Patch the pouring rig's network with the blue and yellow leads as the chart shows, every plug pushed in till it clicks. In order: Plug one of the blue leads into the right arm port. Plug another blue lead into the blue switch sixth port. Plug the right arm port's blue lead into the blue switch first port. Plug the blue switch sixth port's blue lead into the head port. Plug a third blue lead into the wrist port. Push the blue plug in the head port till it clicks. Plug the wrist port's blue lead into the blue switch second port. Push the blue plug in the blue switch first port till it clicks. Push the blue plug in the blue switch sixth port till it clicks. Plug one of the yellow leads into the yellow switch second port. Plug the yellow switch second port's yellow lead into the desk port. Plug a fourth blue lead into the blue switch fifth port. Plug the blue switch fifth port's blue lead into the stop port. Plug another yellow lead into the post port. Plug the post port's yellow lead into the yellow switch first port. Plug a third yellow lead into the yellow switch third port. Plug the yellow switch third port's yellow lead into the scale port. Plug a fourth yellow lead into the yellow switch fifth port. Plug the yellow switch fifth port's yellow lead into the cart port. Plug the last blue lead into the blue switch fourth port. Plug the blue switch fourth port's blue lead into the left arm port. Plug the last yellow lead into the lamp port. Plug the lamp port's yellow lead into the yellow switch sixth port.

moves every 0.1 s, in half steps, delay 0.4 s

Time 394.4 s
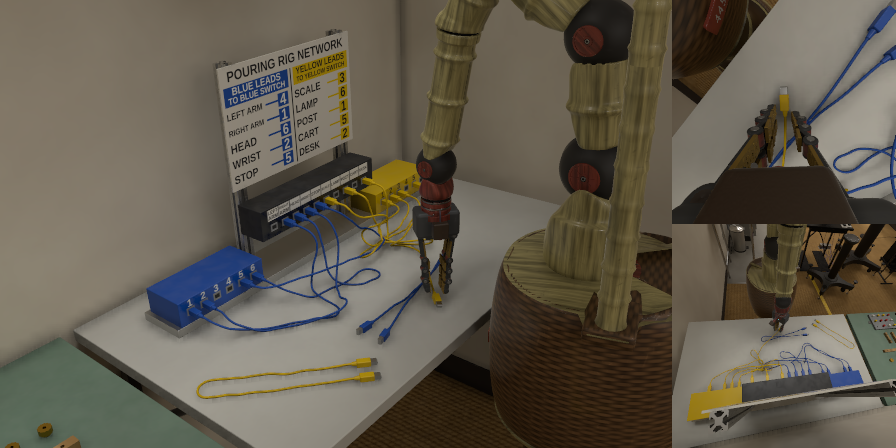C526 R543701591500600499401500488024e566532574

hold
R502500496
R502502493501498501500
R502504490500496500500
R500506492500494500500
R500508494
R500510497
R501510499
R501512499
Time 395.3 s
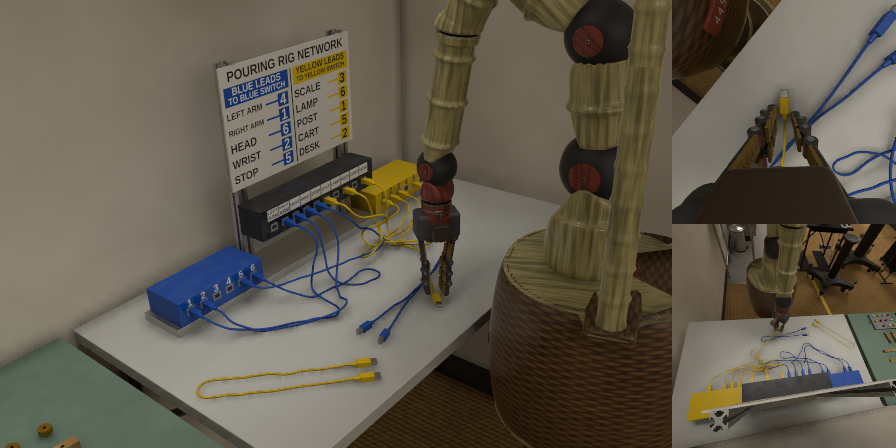C526 R543702590500600499401500486024e565532573

R501508499
R503506500
hold
hold
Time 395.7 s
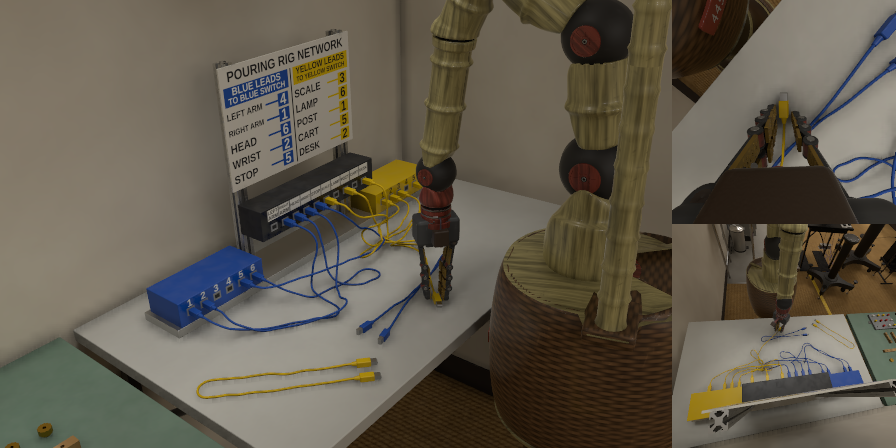C526 R543705589500600499401500485024e563534574

Re476496515
R501498499500500500484
hold
hold
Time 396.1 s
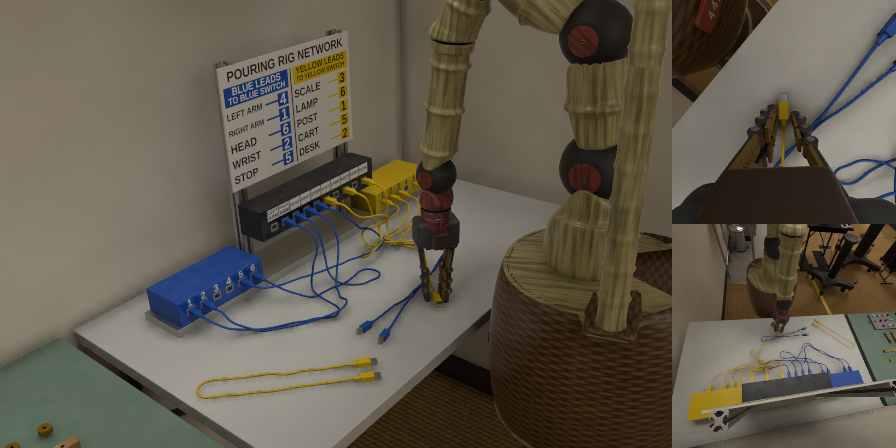C526 R543706589500600499401500485024e562536575

hold
hold
hold
hold
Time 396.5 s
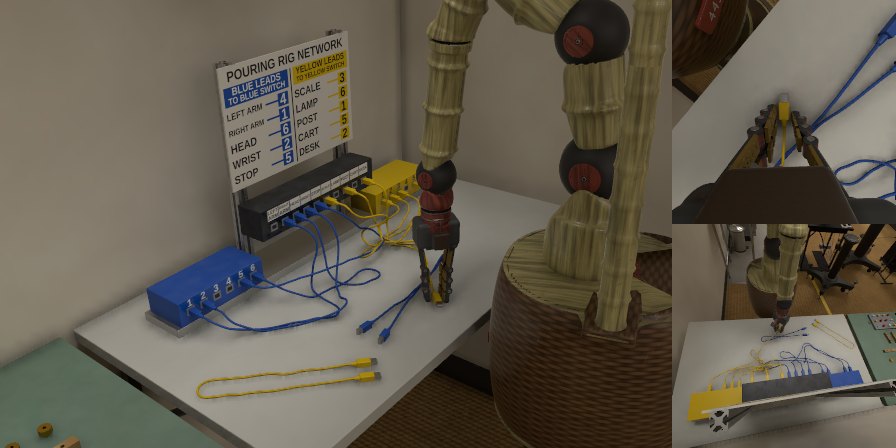C526 R543706589500600499401500485024e561535576

hold
hold
hold
hold
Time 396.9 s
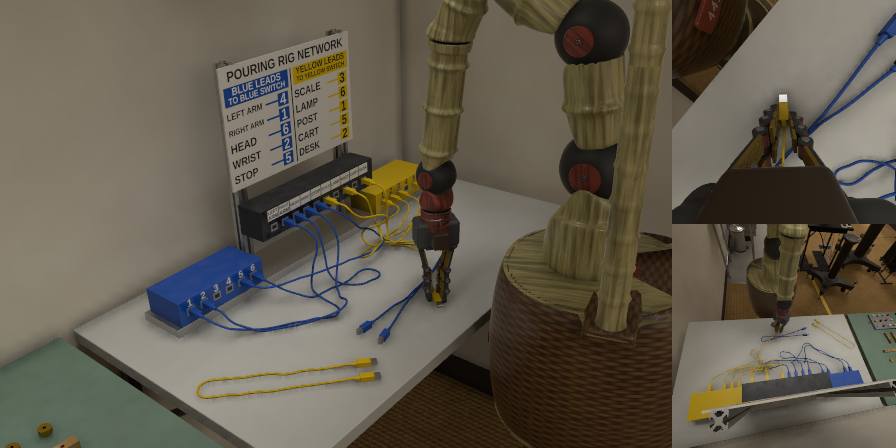C526 R543706589500600499401500485014e561535576

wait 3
R501484501500502500500
R501468504500506500500
R500448508500514500500
R501440513500520500500
R497436520500528500500
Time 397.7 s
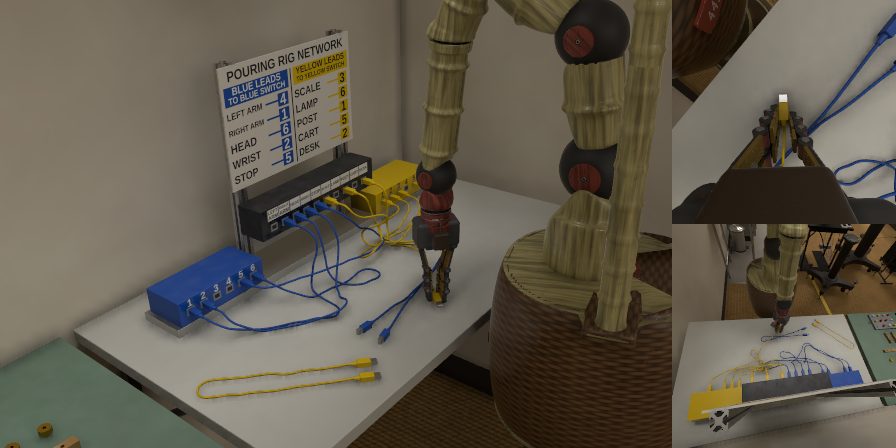C526 R543706589500600499401500485014e561535576

R497442523499534499500
R494448525497536500500
R492456527497538500500
R492460527497538500500
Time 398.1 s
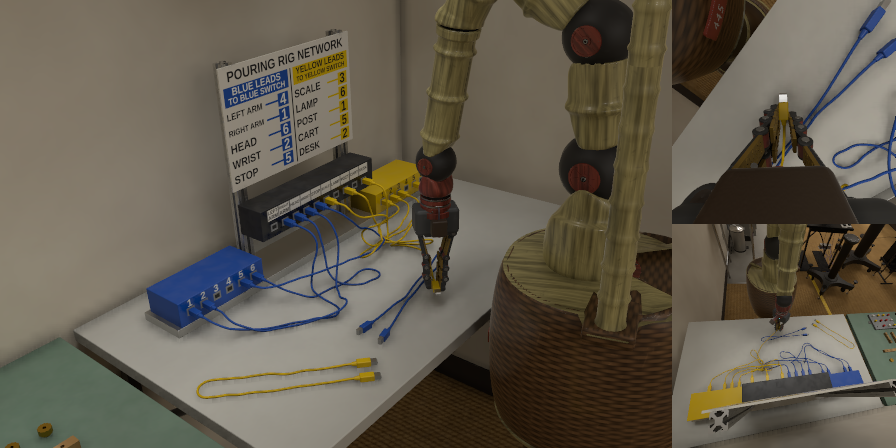C526 R543697591500600500400500493014e567529572

R492464527497538500500
R494468525497538500500
R495472527499538501500
R494474528499538501500
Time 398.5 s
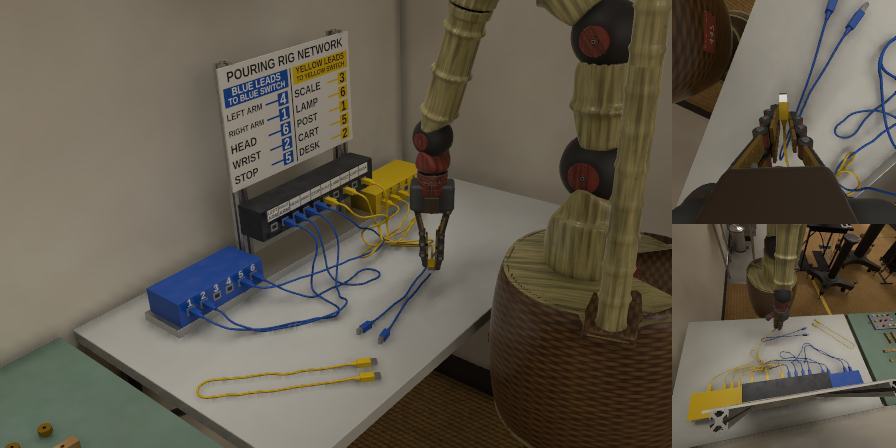C526 R541687596499600498402500518014e573523569

R492476530499538501500
R491476531499538501500
R494478531499538501500
R494478531499538501500
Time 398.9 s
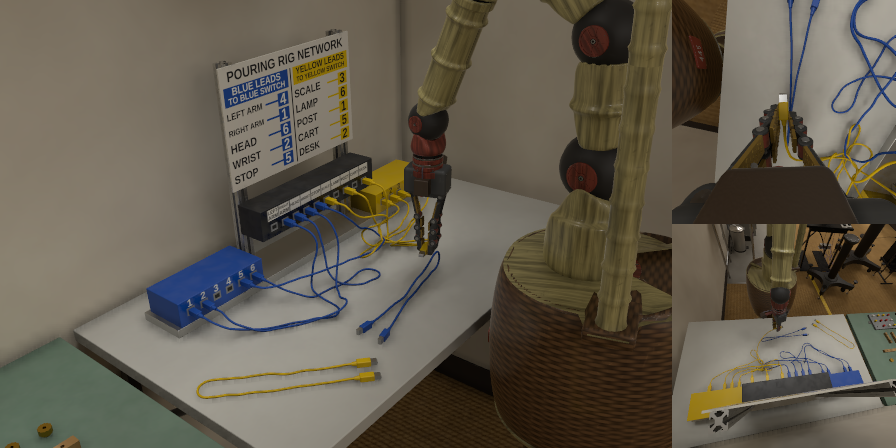C526 R539681601499600497409500541014e577521568

R494480531499538501500
R492480532499538501500
R492482532500538500500
R493484534500538500500
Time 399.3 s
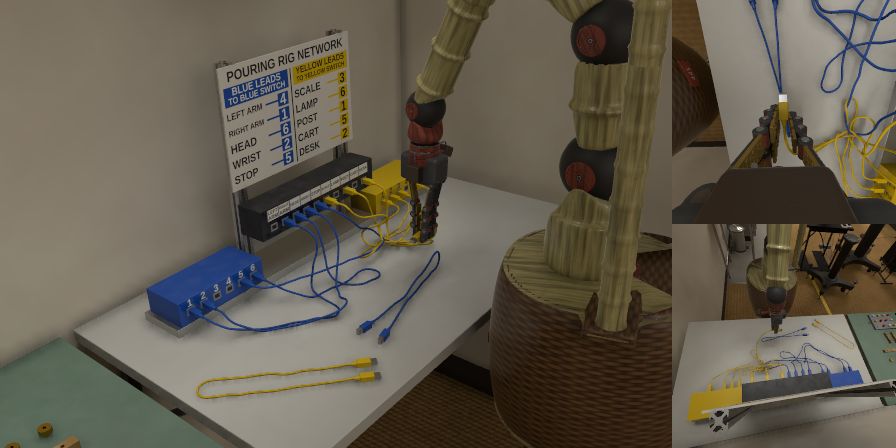C526 R537676608496600496425500567014e578520569

R492486535500538503500
R491486537500538503500
R492490535500536503500
R491492537500536503500
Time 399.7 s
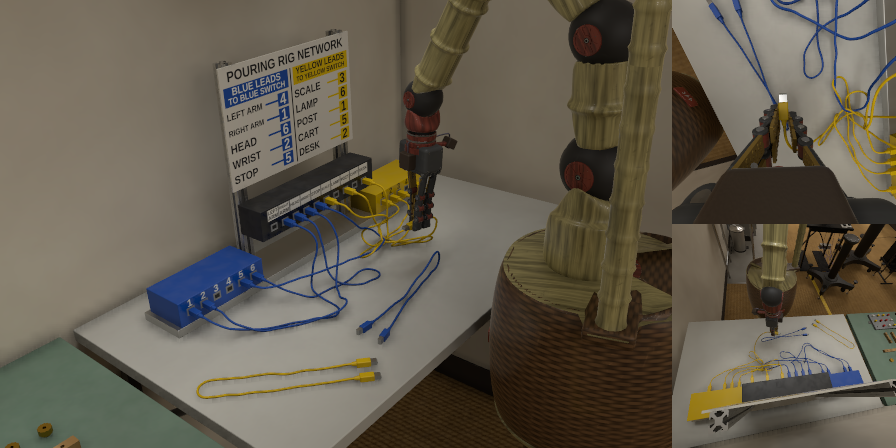C526 R535673615495600496446501584014e579519571

R492494535500538503500
R491494537501538501500
R493496537501538501500
R493498537503538503500
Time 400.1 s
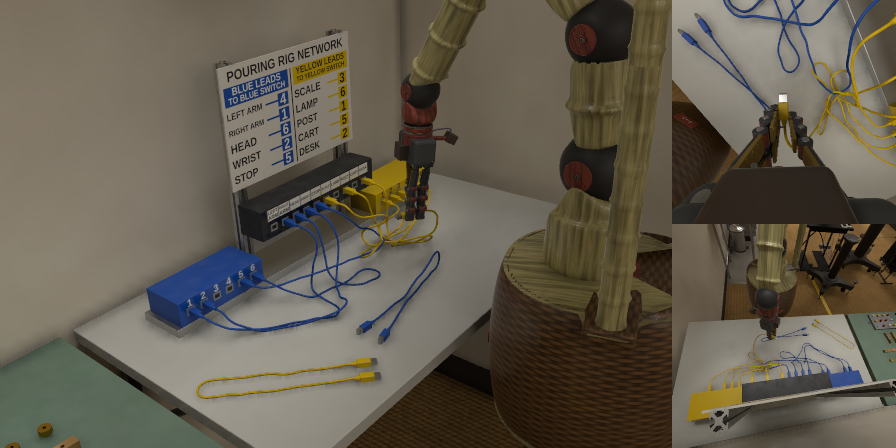C526 R533671623492600497470500596014e579520574

R493498537501538504500
R495498535501538504500
R493498537500538503500
R491498539501538501500
